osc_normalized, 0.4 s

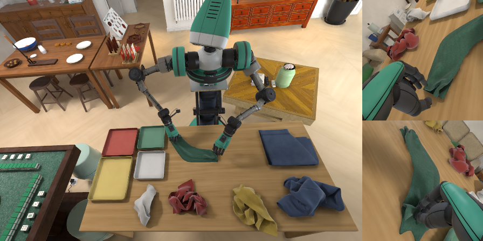R 384 -264 19, -1 0 -100, 87 50 -1, 0, tips 15 37 126, 22 52 126, 3 52 126, -13 47 122, -27 49 109. L 516 23 78, 0 0 -100, -71 70 0, 26, tips 15 -26 124, 21 -68 125, 4 -68 125, -12 -68 122, -28 -70 109. Base. Camera 1068 -118 1108, -61 -8 -79, -1 100 -9

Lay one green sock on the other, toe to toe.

[0.034, 0.022, 0.074, -0.042, 0.072, 0.000, 0.99, 0.007, 0.056, -0.034, -0.004, -0.028, -0.019, -0.001, -0.013, -0.007, 0.000, 0.000, 0.000, 0.000, 0.000, 0.000, 0.000, 0.000, 0.000, 0.000, 0.000, 0.000, 0.45, 0.000, 0.000, 0.000, 0.000, 0.000, 0.000, 0.000, 0.000, 0.000, 0.000, 0.000, 0.000, 0.000, 0.000, 0.000, 0.000, 0.000, 0.000]
